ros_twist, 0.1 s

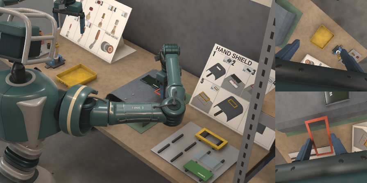R 458 -412 943, 0 0 -100, 92 -40 0, 50. L 479 49 1148, 0 0 -100, 0 100 0, 110. Base. Camera -1039 -812 2081, 76 27 -59, 35 -93 3

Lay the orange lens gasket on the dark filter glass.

right_twist: {linear: {x: 0.173, y: 0.158, z: 0.021}, angular: {x: 0.00, y: 0.00, z: 0.00}}
right_gripper: {position: 0.046}
left_twist: {linear: {x: 0.000, y: 0.000, z: 0.000}, angular: {x: 0.00, y: 0.00, z: 0.00}}
left_gripper: {position: 0.110}
cmd_vel: {linear: {x: 0.000, y: 0.000}, angular: {z: 0.00}}
